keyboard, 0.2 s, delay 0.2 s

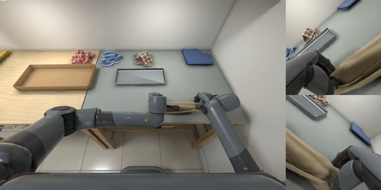R 322 614 361, 0 100 -2, 0 2 100, 12, tips 18 38 120, 25 68 124, 6 65 123, -13 41 61. L 77 615 361, 1 100 -1, 0 -1 -100, 3, tips 19 -42 119, 25 -62 123, 6 -61 122, -13 -40 62. Base. Head 0 54. Camera 629, 0 81 58, 100 0 0

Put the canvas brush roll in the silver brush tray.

R> z6 thumb 0 -2 0 index 0 1 0 ring 0 1 0 L> z27 thumb 1 3 1 index 0 -2 1 middle 0 -2 0 ring 0 0 1
